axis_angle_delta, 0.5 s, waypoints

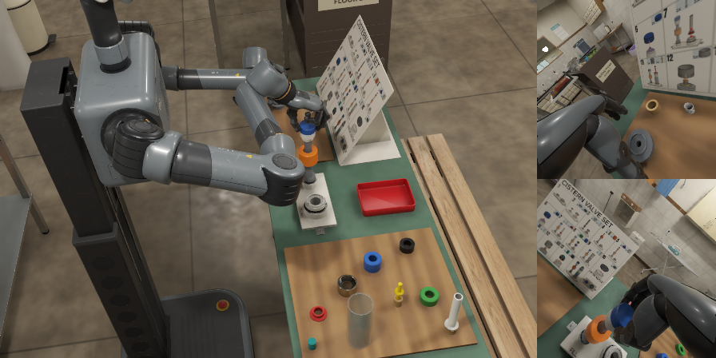R 482 92 239, -1 -1 -100, 100 9 -1, 37, tips 17 20 123, 26 74 124, 6 73 124, -14 42 57. L 448 501 58, 0 0 -100, -52 -86 0, 96, tips 17 13 122, 29 -106 123, 6 -107 124, -13 -41 67. Base. Camera 283 -1166 1310, 4 71 -70, 99 -14 -8

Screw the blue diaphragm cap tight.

right position: 0.0 -0.2 -0.2; rotation: -0.76 0.23 -0.60 0.6; gripper: 5.7; thumb: 0.0 -1.4 0.0; index: 0.1 1.3 0.0; middle: 0.0 1.2 0.0; ring: 0.0 -0.1 0.5
left position: 0.0 0.0 0.0; rotation: 0.91 0.41 0.03 0.1; thumb: 0.0 0.0 0.0; index: 0.0 0.0 0.0; middle: 0.0 0.0 0.0; ring: 0.0 0.0 0.0
base: 0.0 0.0 0.0
